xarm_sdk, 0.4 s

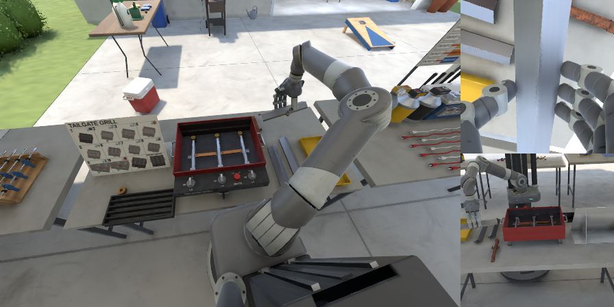R 619 -348 203, 0 -1 -100, 99 13 0, 50, tips 0 -37 176, 30 36 178, 0 36 178, -30 36 178. Base. Head -15 55. Camera 10 138 774, 55 -15 -82, -26 -97 0
arm.set_servo_cartesian([619.4, -347.5, 203.2, -180.0, 0.5, 97.3])
arm.set_gripper_position(279)
arm.move_thumb(0.0, -37.4, 175.6)
arm.move_index(30.3, 36.0, 177.8)
arm.move_middle(0.0, 35.9, 177.9)
arm.move_ring(-30.3, 35.8, 178.2)
base.move(0.0, 0.0, 0.0)
head.move(-15.0, 55.0)

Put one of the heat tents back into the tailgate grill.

arm.set_servo_cartesian([605.4, -262.6, 211.8, -180.1, -0.3, 109.6])
arm.set_gripper_position(196)
arm.move_thumb(0.0, -18.1, 170.8)
arm.move_index(30.3, 25.7, 175.9)
arm.move_middle(0.0, 25.6, 176.0)
arm.move_ring(-30.3, 24.5, 176.1)
base.move(0.1, 0.0, 0.0)
head.move(-15.2, 55.0)
